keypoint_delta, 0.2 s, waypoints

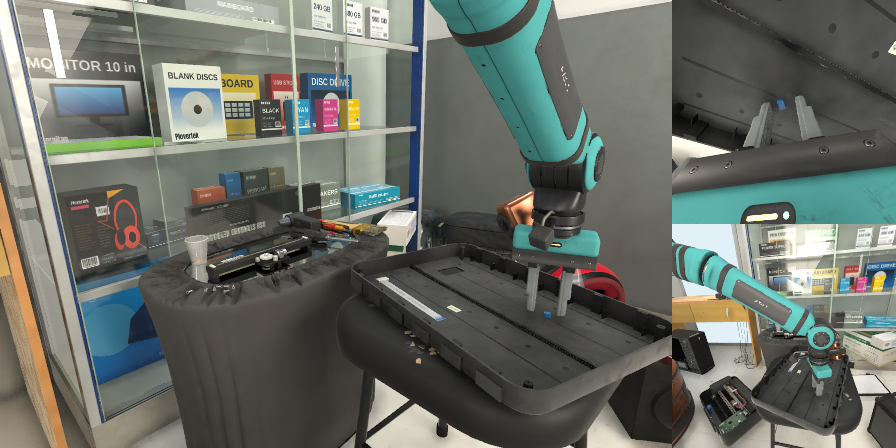R 324 302 578, 0 100 0, -89 0 45, 31. Camera 785, -1 27 96, 100 3 0

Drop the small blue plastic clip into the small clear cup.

R501507498500500501500500500
